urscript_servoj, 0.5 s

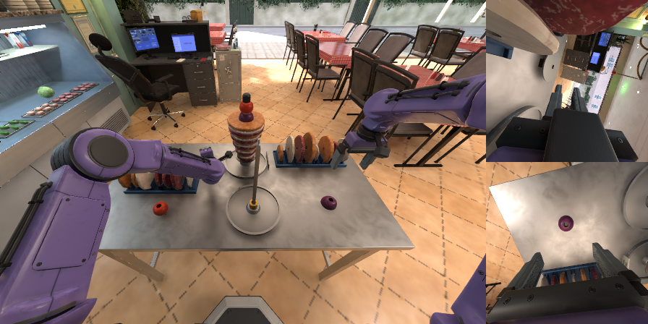R joints 153 10 -11 90 16 -73 8, 527 -368 216, 0 0 -100, 0 100 0, 94. L joints 116 6 28 88 21 70 27, 708 180 113, 88 33 -33, 31 11 94, 21. Torso joints 681. Base. Head 0 45. Camera 132 0 620, 71 0 -70, 0 -100 0
servoj([2.6711, 0.1728, -0.1863, 1.5691, 0.2762, -1.2684, 0.1437]) # right
rq_move(0) # right
servoj([2.0301, 0.1033, 0.4880, 1.5325, 0.3694, 1.2139, 0.4654]) # left
rq_move(198) # left
set_torso([0.681])
set_base([0.000, 0.000, 0.0000])
set_head([0.0020, 0.7811])

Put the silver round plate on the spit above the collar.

servoj([2.6712, 0.1729, -0.1862, 1.5691, 0.2768, -1.2695, 0.1442]) # right
servoj([1.7707, 0.0091, 0.4788, 1.1950, 0.3956, 1.1988, 0.4510]) # left
rq_move(201) # left
set_base([0.000, 0.000, 0.0001])
